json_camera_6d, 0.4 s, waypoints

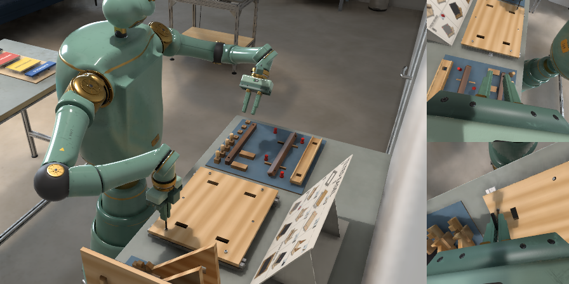R -144 218 1333, -4 81 59, 55 -47 69, 4. L 130 -116 1621, -29 96 -5, -91 -26 33, 24. Base. Camera 1037, 2 -82 -56
{"right": {"position": [-0.144, 0.218, 1.333], "rotation": [-0.833, -0.350, 0.428, 0.551, -0.473, 0.687], "gripper": 0.004}, "left": {"position": [0.130, -0.116, 1.621], "rotation": [-0.305, -0.142, -0.942, -0.908, -0.256, 0.333], "gripper": 0.024}, "base": [0.000, 0.000, 0.000]}

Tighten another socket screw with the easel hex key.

{"right": {"position": [-0.124, 0.209, 1.317], "rotation": [-0.690, -0.437, 0.576, 0.723, -0.383, 0.575], "gripper": 0.000}, "left": {"position": [0.129, -0.116, 1.622], "rotation": [-0.306, -0.143, -0.941, -0.908, -0.255, 0.334], "gripper": 0.024}, "base": [0.000, 0.000, 0.000]}
